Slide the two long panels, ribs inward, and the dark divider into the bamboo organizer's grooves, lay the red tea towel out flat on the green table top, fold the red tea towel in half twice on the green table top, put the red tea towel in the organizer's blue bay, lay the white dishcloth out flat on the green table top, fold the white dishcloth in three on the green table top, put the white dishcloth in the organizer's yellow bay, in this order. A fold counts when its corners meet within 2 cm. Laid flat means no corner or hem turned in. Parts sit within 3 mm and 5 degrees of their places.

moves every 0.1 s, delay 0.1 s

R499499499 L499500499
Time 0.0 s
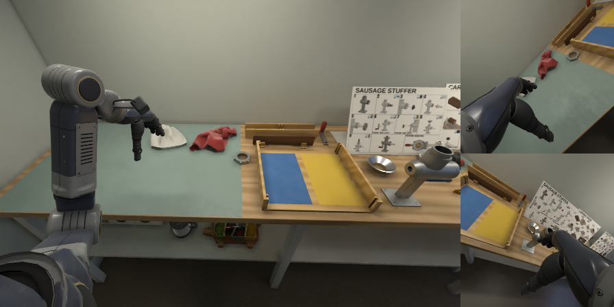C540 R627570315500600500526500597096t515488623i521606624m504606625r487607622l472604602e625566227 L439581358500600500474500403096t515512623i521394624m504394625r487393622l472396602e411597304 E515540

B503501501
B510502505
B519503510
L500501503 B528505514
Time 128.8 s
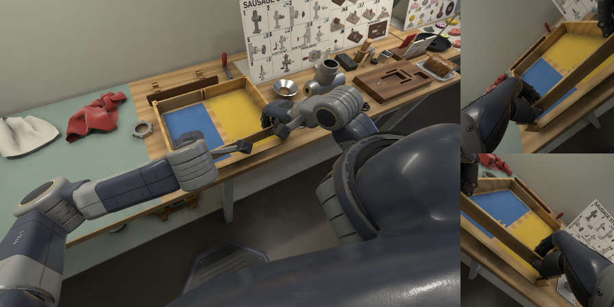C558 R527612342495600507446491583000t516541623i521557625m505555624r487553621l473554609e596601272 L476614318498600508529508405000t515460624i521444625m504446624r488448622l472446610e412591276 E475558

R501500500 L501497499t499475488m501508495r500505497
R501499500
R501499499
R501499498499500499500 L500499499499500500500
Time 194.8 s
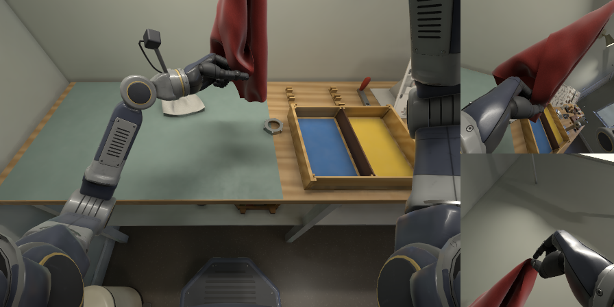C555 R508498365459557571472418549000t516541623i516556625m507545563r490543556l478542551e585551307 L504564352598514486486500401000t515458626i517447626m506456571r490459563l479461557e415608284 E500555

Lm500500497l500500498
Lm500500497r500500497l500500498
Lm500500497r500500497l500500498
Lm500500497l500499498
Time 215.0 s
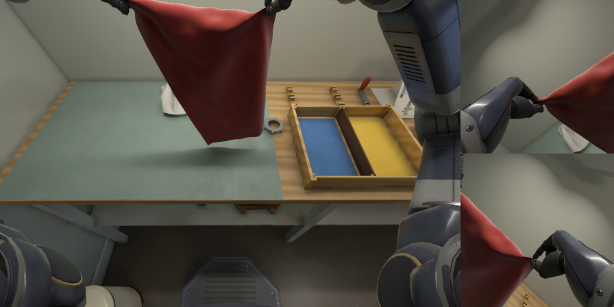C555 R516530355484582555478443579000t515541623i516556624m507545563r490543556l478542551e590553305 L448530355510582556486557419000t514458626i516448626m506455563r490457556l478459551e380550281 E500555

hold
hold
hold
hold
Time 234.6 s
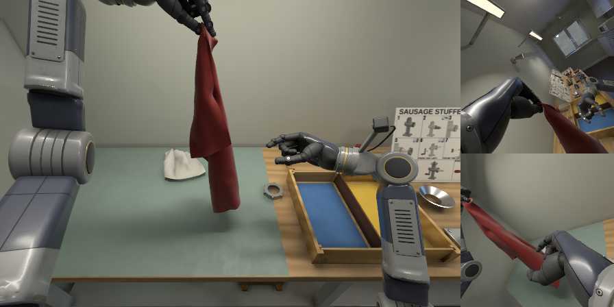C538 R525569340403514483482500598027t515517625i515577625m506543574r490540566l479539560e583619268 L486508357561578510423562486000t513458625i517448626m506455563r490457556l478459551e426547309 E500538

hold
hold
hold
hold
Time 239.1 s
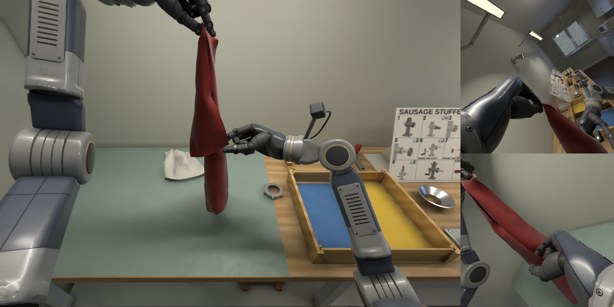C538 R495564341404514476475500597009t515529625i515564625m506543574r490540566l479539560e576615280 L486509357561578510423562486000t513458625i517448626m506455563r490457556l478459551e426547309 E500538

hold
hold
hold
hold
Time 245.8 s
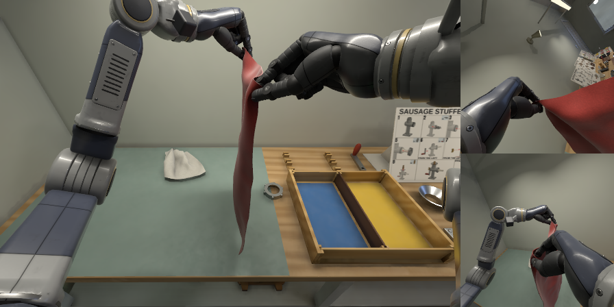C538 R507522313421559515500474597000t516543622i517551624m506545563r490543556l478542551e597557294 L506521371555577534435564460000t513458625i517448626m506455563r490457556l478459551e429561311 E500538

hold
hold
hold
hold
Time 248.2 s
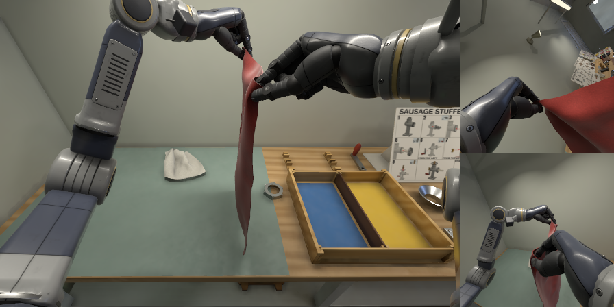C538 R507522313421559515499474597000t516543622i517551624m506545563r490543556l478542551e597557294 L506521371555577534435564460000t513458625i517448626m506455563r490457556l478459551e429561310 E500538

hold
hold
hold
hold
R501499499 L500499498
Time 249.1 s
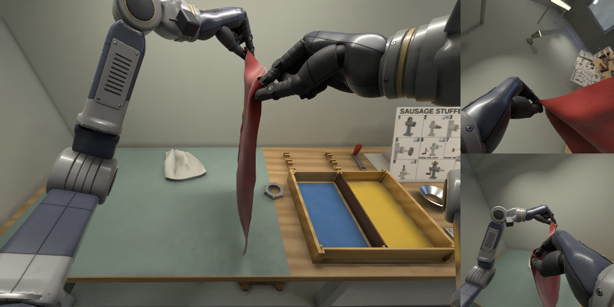C538 R509522313421559515499474597000t516543622i517551624m506545563r490543556l478542551e597559294 L508521371554577534435564460000t513458625i517448626m506455563r490457556l478459551e430560311 E500538

R509499499 L508499499e503497501 B499510501
R511500499 L511499499 B499512500
R512500499 L512499499 B499513500
R513500499 L513500500 B499514500
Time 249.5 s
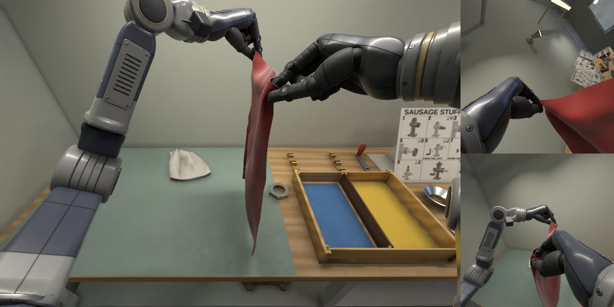C538 R515523314421559515500474597000t516543622i517551624m506545563r490543556l478542551e600562292 L513522371554577534435564460000t513458625i517448626m506455563r490457556l478459551e433559311 E500538

R514499499 L514500499 B500515500
R514499500 L515500499 B500515501
R514499500 L514499500 B499515501
R515500499 L514499499 B499515500
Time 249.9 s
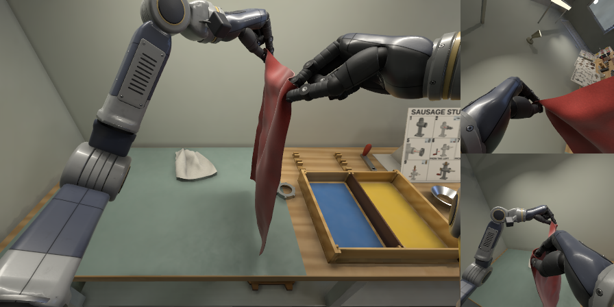C538 R521522314421559515500474597000t516543622i517551624m506545563r490543556l478542551e602565289 L520522372554577534435564460000t513458625i517448626m506455563r490457556l478459551e437558311 E500538

R515499498 L515498498 B499515500
R513499499 L514499499 B499514501
R512499500 L512500499 B499513501
R511500500500501500500 L511500499 B499512500
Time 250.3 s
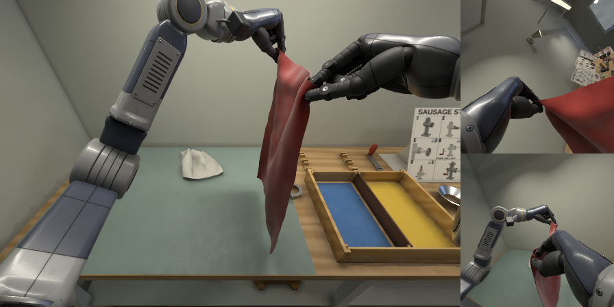C538 R529522314421559515500474597000t516543622i517551624m506545563r490543556l478542551e605568287 L527522372555577534435564460000t513458625i517448626m506455563r490457556l478459551e442557312 E500538

R509500499 L510499499 B500510500
R507499498 L507499499 B500508500
R506499499 L506499499 B500507500
R504500499 L504500499 B499505500
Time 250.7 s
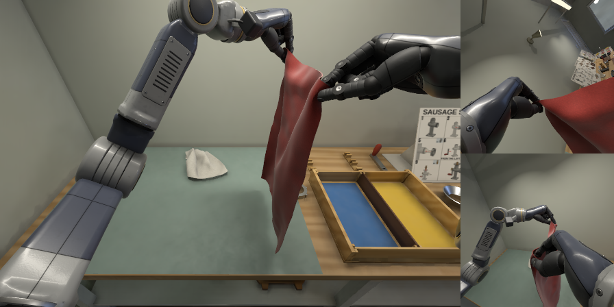C538 R532522314421559516500474597000t516543622i517551624m506545563r490543556l478542551e605570286 L531522372555577534435564460000t513458625i517448626m506455563r490457556l478459551e444556312 E500538

L501499498
R500499498
hold
hold
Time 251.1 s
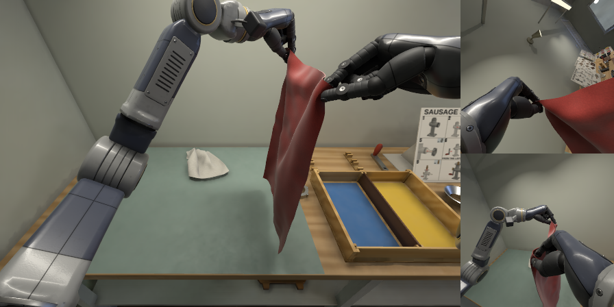C538 R532522314421559516500474597000t516543622i517551624m506545563r490543556l478542551e605570286 L531522372554577534435564460000t513458625i517448626m506455563r490457556l478459551e445556312 E500538

hold
hold
hold
hold
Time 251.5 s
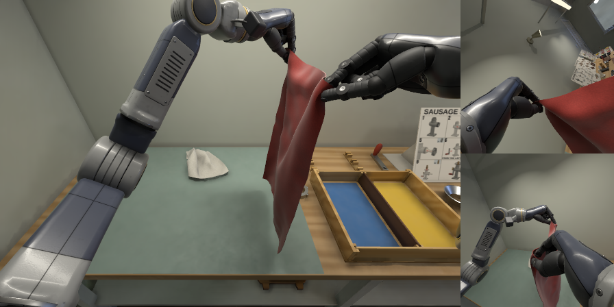C538 R532522314421559516500474597000t516543622i517551624m506545563r490543556l478542551e605570285 L531522372555577534435564460000t513458625i517448626m506455563r490457556l478459551e445556312 E500538

hold
hold
hold
hold
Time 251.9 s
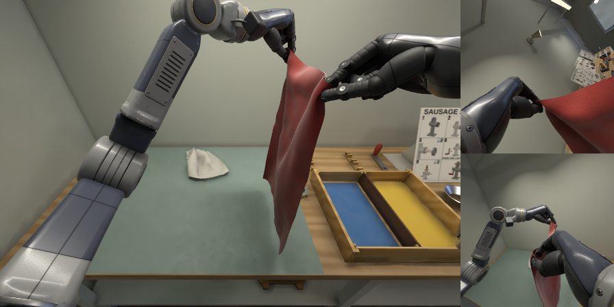C538 R532522314421559516500474597000t516543622i517551624m506545563r490543556l478542551e605570285 L531522372555577534435564460000t513458625i517448626m506455563r490457556l478459551e445556312 E500538

hold
hold
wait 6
R501500498 L501500499
R503500498 L503500499
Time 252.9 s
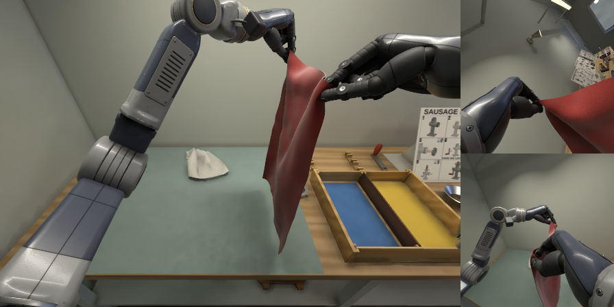C538 R533523314421559516500474597000t516543622i517551624m506545563r490543556l478542551e605570285 L532522372555577534435564460000t513458625i517448626m506455563r490457556l478459551e445556312 E500538

R507501498500500499500 L507501498
R511502498 L511501498
R513503498 L513502499
R514503498501500499500 L514503500
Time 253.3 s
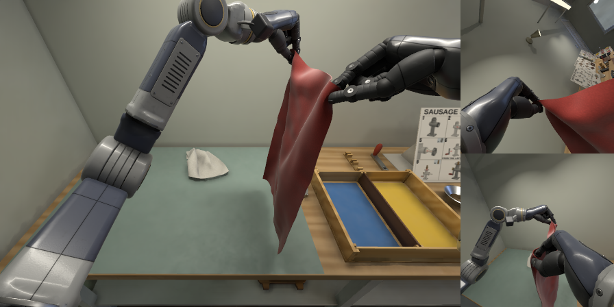C538 R537524314421560516500474597000t516543622i517551624m506545563r490543556l478542551e606572283 L536523372555577534435564460000t513458625i517448626m506455563r490457556l478459551e448556312 E500538

R513503498501501498500 L513503501
R512503498 L512502500
R511503498500500499500e505505491 L512503499
R511503499500500499500e508505488 L511504499
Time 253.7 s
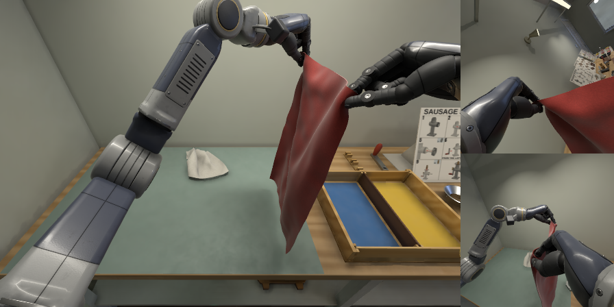C538 R543525314423561517500474596000t516543622i517551624m506545563r490543556l478542551e608575280 L542524373555577534435564460000t513458625i517448626m506455563r490457556l478459551e452555311 E500538

R507504499500500499500e507504489 L508505499
R503506499500500499500 L504506499
R497508499e502506494 L498508500
R493509499500501499500 L493509499
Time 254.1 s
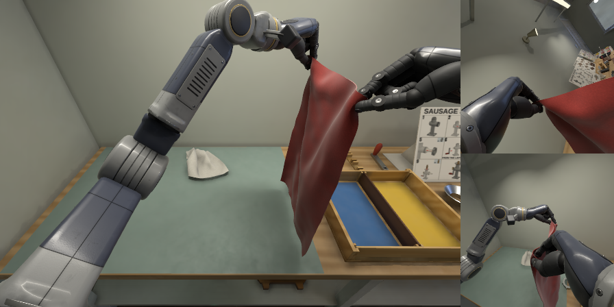C538 R546528314423562517500474597000t516543622i517551624m506545563r490543556l478542551e610577276 L545527373554577534435564460000t513458625i517448626m506455563r490457556l478459551e453557311 E500538

R492509498500501499500 L490509499
R492509498500500498500 L490509498
R491509498 L491509498
R491509498 L491509499
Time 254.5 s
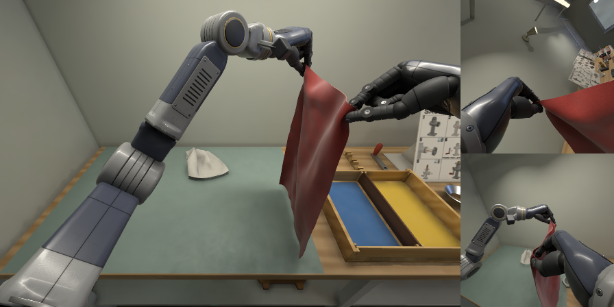C538 R543532314425564517500474597000t516543622i517551624m506545563r490543556l478542551e610579276 L542532373555577534435564460000t513458625i517448626m506455563r490457556l478459551e450561312 E500538

R491509498500501499500 L490510498
R490510498 L489511498
R487512498500500498500 L487512498e488510500
R485514499500500498500 L485513498
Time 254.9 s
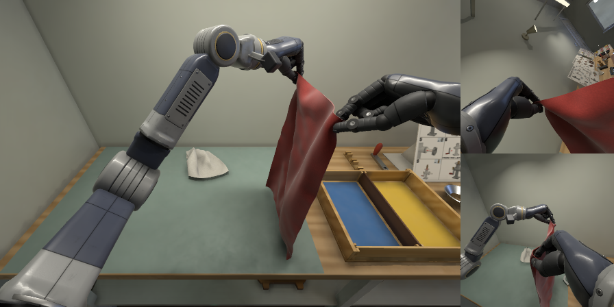C538 R538538314426565517500474597000t516543622i517551624m506545563r490543556l478542551e609582276 L537537373555577534435564460000t513458625i517448626m506455563r490457556l478459551e445567312 E500538

R483514500500501498500 L483515499499500501500
R482515500500501498500 L483516499
R482515499500500498500 L482515499
R482515498500500498500 L482515498
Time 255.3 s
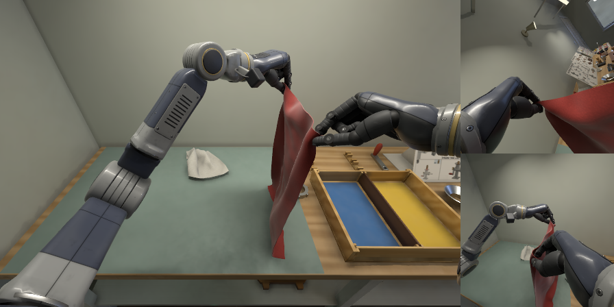C538 R532544314428567518500475597000t516543622i517551624m506545563r490543556l478542551e607585278 L531543373554577534434563459000t513458625i517448626m506455563r490457556l478459551e440573311 E500538

R481515498499501497500 L482515498499499501500
R481516498 L482516499
R482516499500501498500 L483517499
R482515499500501497500 L483516499
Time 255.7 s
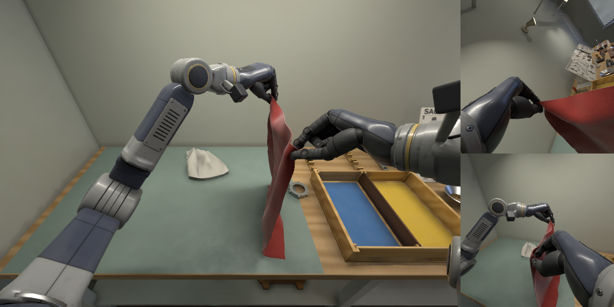C538 R525551314430569518500475597000t516544622i517551624m506545563r490543556l478542551e604587280 L524551373553578534434563458000t513458625i517448626m506455563r490457556l478459551e434580309 E500538

R482515499 L482515499
R482516498499500498500 L482515499499500501500
R483515498499500497500 L482515499e487510493
R483514499500501497500 L481516498
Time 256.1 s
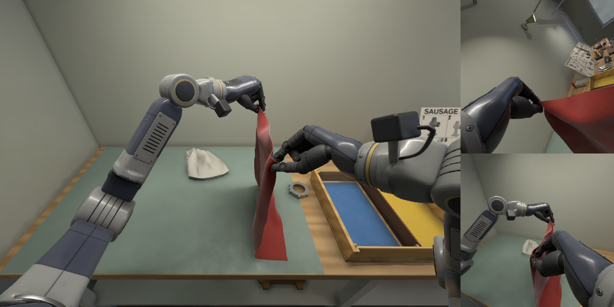C538 R517559314433572517500477597000t516544622i517551624m506545563r490543556l478542551e601588283 L516558373552579533434562458000t513458625i517448626m506455563r490457556l478459551e429586306 E500538

R482515499500501498500 L482516498500499501500
R482516498500500498500e493501507 L483516499
R483515498500501498500 L484516500499500501500
R483515499499501498500 L484515499
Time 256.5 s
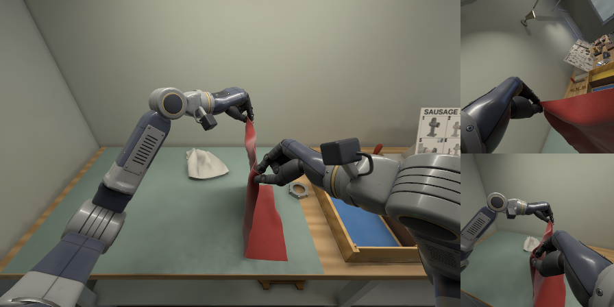C538 R509566314436574518500477597000t516544622i517551624m506545563r490543556l478542551e598588286 L508566373551579533433561457000t513458625i517448626m506455563r490457556l478459551e425592302 E500538

R482516499499500498500 L483515499
R482516499500501497500 L482516499500499501500
R482516499500501497500 L482516499
R482515500 L483515498
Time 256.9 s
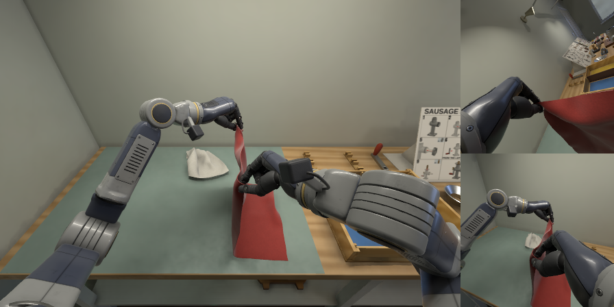C538 R502573314438577518500477597000t516544622i517551624m506545563r490543556l478542551e593589291 L501573373550580533433560456000t513458625i517448626m506455563r490457556l478459551e421597298 E500538

R483515500499501498500 L483515499499500501500
R484514499499501497500 L484516499
R484514498 L484515499e493508490
R485513498500500498500 L486514498
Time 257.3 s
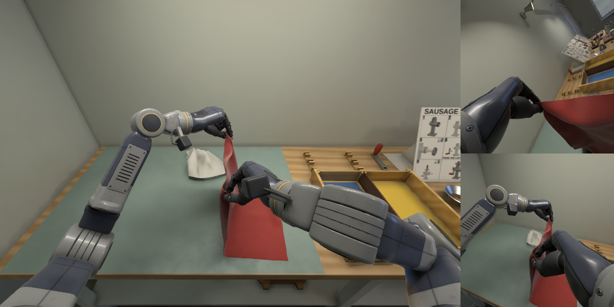C538 R495580315441579517500479598000t516544622i517551624m506545563r490543556l478542551e587590294 L494580373549581533433559456000t513458625i517448626m506455563r490457556l478459551e419602294 E500538

R489510498 L489510498
R493507499 L494506499
R497503499 L497503499500499501500
hold
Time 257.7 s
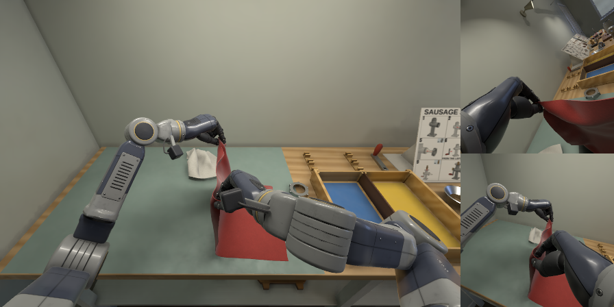C538 R490584314442580517500479598000t516544622i517551624m506545563r490543556l478542551e584591296 L489585373549581533433559455000t513458625i517448626m506455563r490457556l478459551e418604291 E500538

hold
hold
hold
L501499499
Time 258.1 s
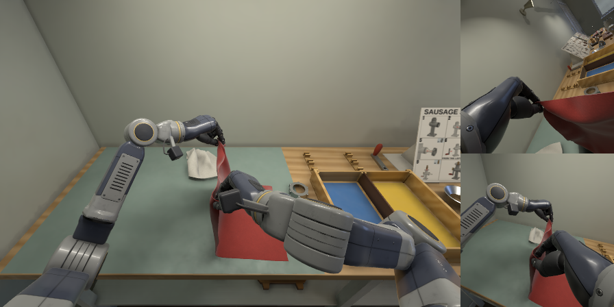C538 R490584314442580517500479598000t516544622i517551624m506545563r490543556l478542551e584591296 L489585373549581533433559455000t513458625i517448626m506455563r490457556l478459551e417604291 E500538

hold
Re502496500 L501499499
hold
R501500499
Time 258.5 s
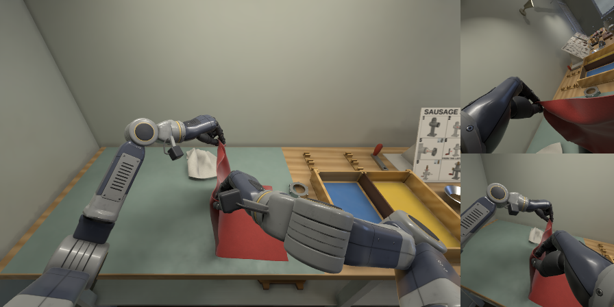C538 R490584314442580517500479598000t516544622i517551624m506545563r490543556l478542551e584590296 L490585373549581533433559455000t513458625i517448626m506455563r490457556l478459551e417604292 E500538

L500499499
E500502
E500518
E500542
